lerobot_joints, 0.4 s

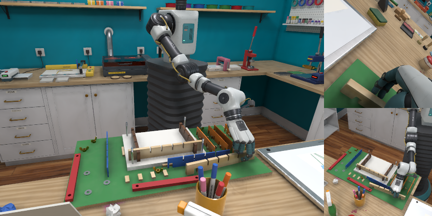R joints 44 -4 42 -16 -52 22, 672 -218 47, -1 0 -100, 97 -25 -1, 26, tips 15 26 124, 24 67 125, 7 68 126, -10 40 66, -21 39 60. Torso joints 462. Base. Camera 1050 -858 522, -76 52 -39, 56 83 2
{"j1.pos": 44.3, "j2.pos": -3.6, "j3.pos": 42.3, "j4.pos": -15.6, "j5.pos": -51.9, "j6.pos": 22.1, "grip.pos": 27, "thumb_x.pos": 14.8, "thumb_y.pos": 26.2, "thumb_z.pos": 124.4, "index_x.pos": 23.7, "index_y.pos": 67.3, "index_z.pos": 125.3, "middle_x.pos": 6.6, "middle_y.pos": 67.5, "middle_z.pos": 125.6, "ring_x.pos": -9.6, "ring_y.pos": 40.0, "ring_z.pos": 66.0, "little_x.pos": -21.4, "little_y.pos": 38.7, "little_z.pos": 60.2, "t1.pos": 461.6, "forward.pos": 0.0, "left.pos": 0.0, "turn_left.pos": 0.0}

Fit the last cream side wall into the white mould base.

{"j1.pos": 44.2, "j2.pos": -3.6, "j3.pos": 42.4, "j4.pos": -15.6, "j5.pos": -51.9, "j6.pos": 22.1, "grip.pos": 16, "thumb_x.pos": 14.8, "thumb_y.pos": 31.2, "thumb_z.pos": 124.4, "index_x.pos": 23.7, "index_y.pos": 62.3, "index_z.pos": 125.3, "middle_x.pos": 6.6, "middle_y.pos": 60.6, "middle_z.pos": 125.7, "ring_x.pos": -9.6, "ring_y.pos": 40.0, "ring_z.pos": 66.2, "little_x.pos": -21.2, "little_y.pos": 38.7, "little_z.pos": 60.1, "t1.pos": 461.6, "forward.pos": 0.0, "left.pos": -0.2, "turn_left.pos": 0.0}
